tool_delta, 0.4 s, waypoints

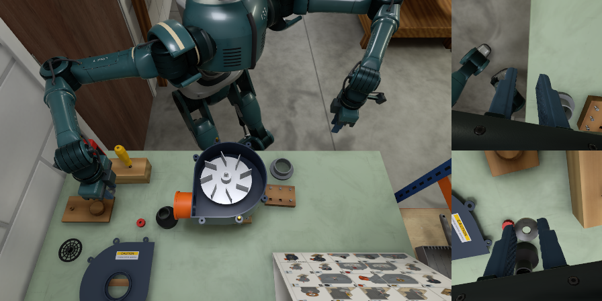R -347 717 274, -1 100 -1, 0 1 100, 25. L 366 712 503, 0 100 0, -19 0 -98, 24. Base. Camera 1635, -1 87 50, 100 1 0

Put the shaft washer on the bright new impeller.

R366509433499499500491 L500500500 B500500500
